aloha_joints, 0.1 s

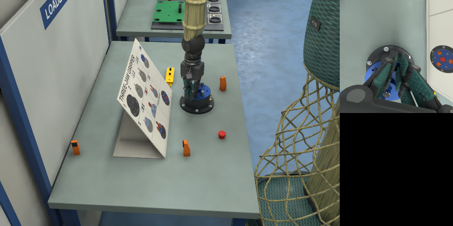R joints 122 -7 3 121 60 -1 75, 565 -157 87, -1 0 -100, 79 -61 -1, 9. Torso joints 830. Base. Camera 821 990 944, -11 -77 -63, -99 15 0
[2.127, -0.129, 0.057, 2.117, 1.053, -0.023, 1.315, 0.08, 0.830, 0.000, 0.000, 0.000]

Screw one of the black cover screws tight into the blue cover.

[2.125, -0.117, 0.059, 2.115, 1.146, -0.012, 1.405, 0.00, 0.830, 0.000, 0.000, 0.000]
